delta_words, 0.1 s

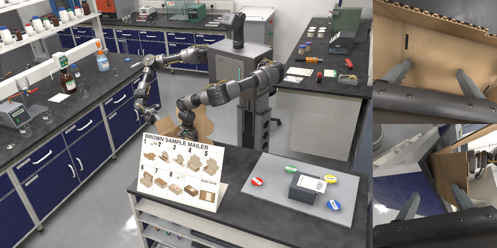R -259 1054 1639, 63 41 -66, 29 -91 -29, 70. L -79 1090 1462, 0 100 0, -69 0 72, 99. Base. Camera 1995, -5 54 84, 100 9 0

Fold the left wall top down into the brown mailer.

R right 7 up 9 near 10 tipaway 1 ccw 1 tipleft 1 open 1 L down 7 near 1 tipaway 0 open 1 B500500500
